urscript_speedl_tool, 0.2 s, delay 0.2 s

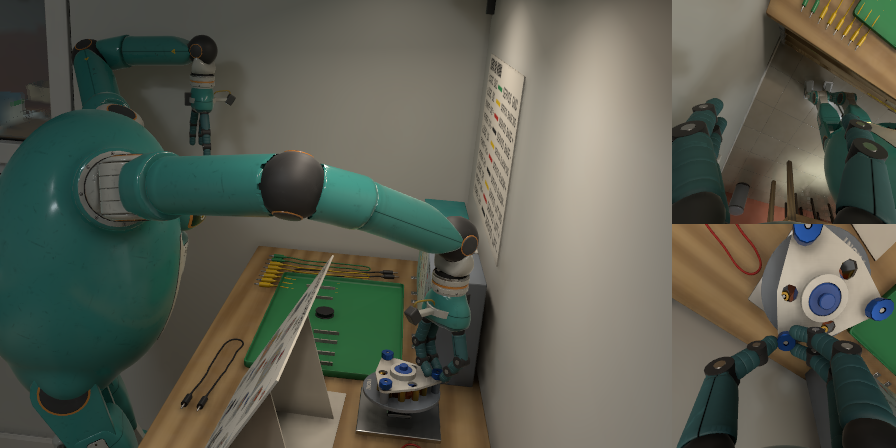R 213 592 1059, 0 100 0, -59 0 81, 12, tips 0 -15 145, 12 14 146, -12 14 147. L -311 393 1760, 0 100 0, 34 0 -94, 126, tips 0 75 145, 12 -74 147, -12 -74 147. Base. Camera 691, 2 31 95, 100 -7 0

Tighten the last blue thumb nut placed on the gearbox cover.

speedl(in_tool([0.008, 0.000, 0.000, 0.00, -0.01, 1.99]), a=5) # right
rq_move(255) # right
set_thumb([0.000, 0.000, 0.000]) # right
set_index([0.000, 0.000, 0.000]) # right
set_middle([0.000, 0.000, 0.000]) # right
speedl(in_tool([0.000, 0.000, 0.000, 0.00, 0.00, 0.00]), a=5) # left
rq_move(0) # left
set_thumb([0.000, 0.000, 0.000]) # left
set_index([0.000, 0.000, 0.000]) # left
set_middle([0.000, 0.000, 0.000]) # left
set_base([0.000, 0.000, 0.00])
